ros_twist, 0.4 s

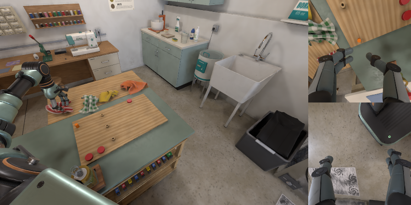R 51 -299 640, -18 -5 -98, 61 78 -15, 126, tips 0 -75 146, 12 74 147, -12 74 147. L 397 709 1083, 0 0 -100, -87 -49 0, 30, tips 0 24 145, 12 -23 146, -12 -23 146. Base. Camera 128 36 1588, 67 26 -69, 37 -93 0

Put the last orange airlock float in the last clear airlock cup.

right_twist: {linear: {x: 0.000, y: -0.001, z: 0.000}, angular: {x: 0.00, y: 0.00, z: 0.00}}
right_gripper: {position: 0.126}
right_thumb: {thumb_x: 0.000, thumb_y: 0.000, thumb_z: 0.000}
right_index: {index_x: 0.000, index_y: 0.000, index_z: 0.000}
right_middle: {middle_x: 0.000, middle_y: 0.000, middle_z: 0.000}
left_twist: {linear: {x: 0.000, y: -0.002, z: 0.001}, angular: {x: 0.00, y: 0.00, z: 0.00}}
left_gripper: {position: 0.030}
left_thumb: {thumb_x: 0.000, thumb_y: 0.000, thumb_z: 0.000}
left_index: {index_x: 0.000, index_y: 0.000, index_z: 0.000}
left_middle: {middle_x: 0.000, middle_y: 0.000, middle_z: 0.000}
cmd_vel: {linear: {x: -0.007, y: 0.026}, angular: {z: -0.050}}
